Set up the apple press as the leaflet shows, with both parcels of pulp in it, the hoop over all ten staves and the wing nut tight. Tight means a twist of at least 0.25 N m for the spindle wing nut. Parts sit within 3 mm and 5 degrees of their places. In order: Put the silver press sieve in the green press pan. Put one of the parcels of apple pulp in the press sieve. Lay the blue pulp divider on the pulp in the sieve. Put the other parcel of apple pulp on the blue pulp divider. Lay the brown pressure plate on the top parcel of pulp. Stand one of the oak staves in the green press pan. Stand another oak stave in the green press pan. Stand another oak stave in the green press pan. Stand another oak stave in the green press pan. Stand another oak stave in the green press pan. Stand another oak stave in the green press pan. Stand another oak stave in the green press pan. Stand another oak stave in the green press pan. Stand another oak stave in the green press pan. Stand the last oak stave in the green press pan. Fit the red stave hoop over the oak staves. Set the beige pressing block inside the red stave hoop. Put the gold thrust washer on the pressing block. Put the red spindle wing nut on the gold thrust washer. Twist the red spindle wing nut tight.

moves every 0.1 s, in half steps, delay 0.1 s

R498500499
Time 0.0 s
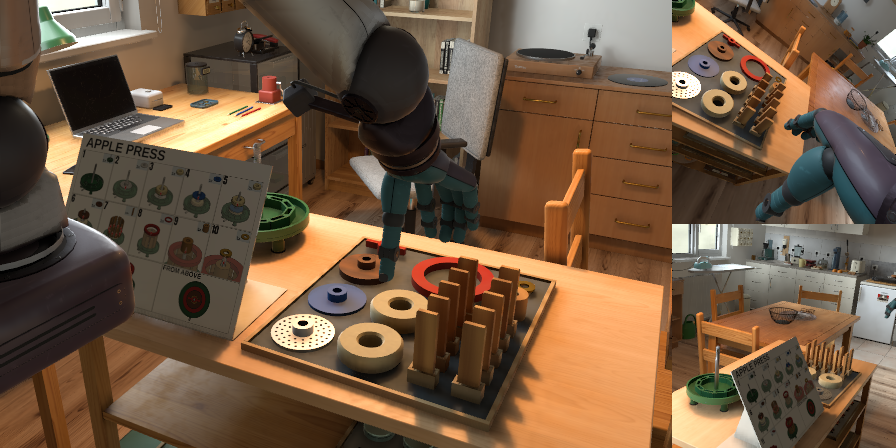C524 R521581413500600500554500584096t515488623i521606624m504606625r487607622l472604602e446469377

B503504502
B510513508
B520526516
R496498509 B528537523
B533543526
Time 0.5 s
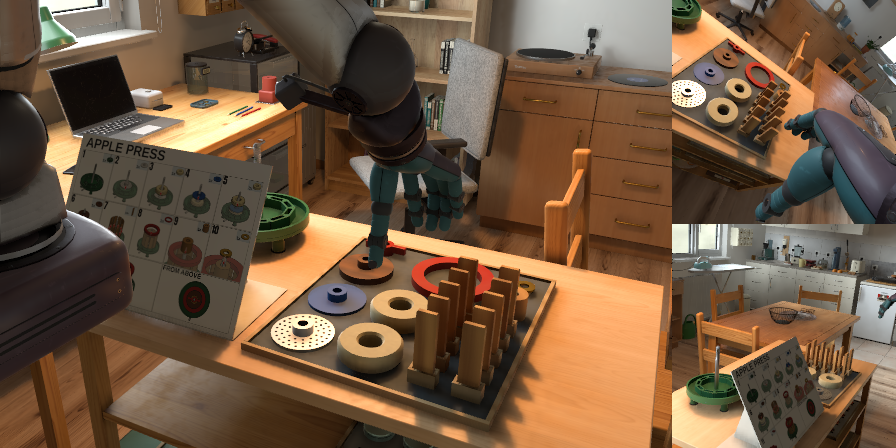C524 R518581420500600501552500585096t515488623i521606624m504606625r487607622l472604602e444469384

B533544526
B530540524
B523531520
B515519513
hold
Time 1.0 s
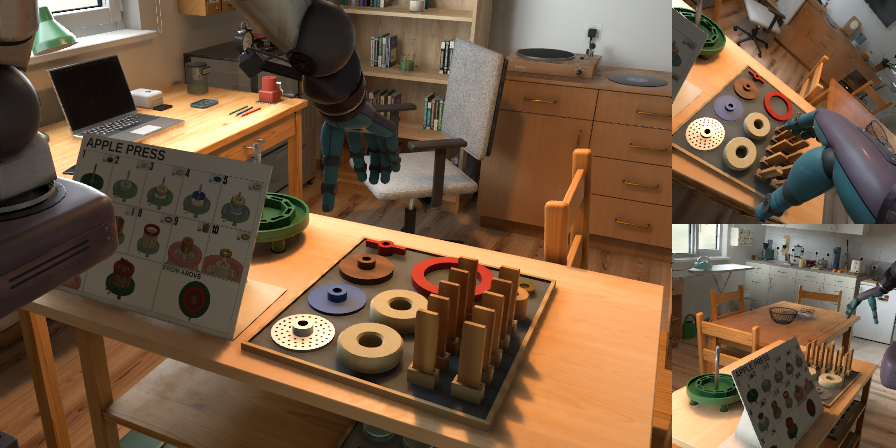C524 R504580459500600500544500590096t515488623i521606624m504606625r487607622l472604602e434469412

R503500493
hold
hold
hold
hold
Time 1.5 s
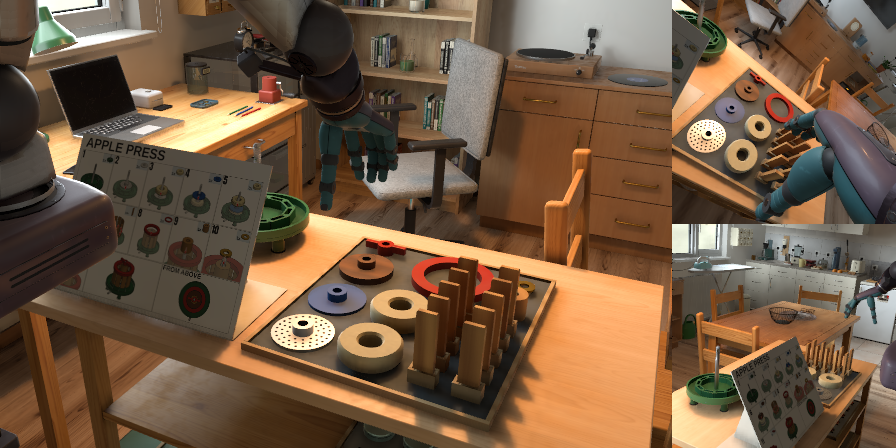C524 R504581458500600500544500590096t515488623i521606624m504606625r487607622l472604602e433469414

hold
hold
R495506507504496502500
R489512515508490506500
R482522527515482511500
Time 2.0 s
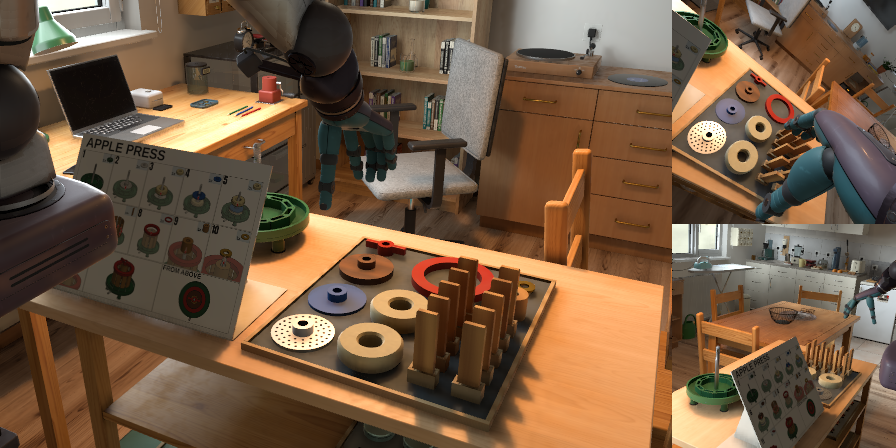C524 R503581459499600501542499591096t515488623i521606624m504606625r487607622l472604602e434469414

R477530536521476513500
R474538543524470516500
R471542544527468518500
R469544544527468518500
R469546544527468518500
